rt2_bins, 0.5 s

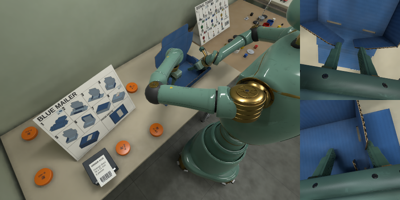R 480 -133 21, 61 1 -79, 4 -100 2, 66. L 462 127 74, 0 0 -100, -100 -4 0, 36. Base. Camera 54 664 868, 41 -37 -83, -67 -75 1

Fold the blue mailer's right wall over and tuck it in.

0 127 127 142 130 137 128 102 128 128 128 128 128 128 171 128 128 128
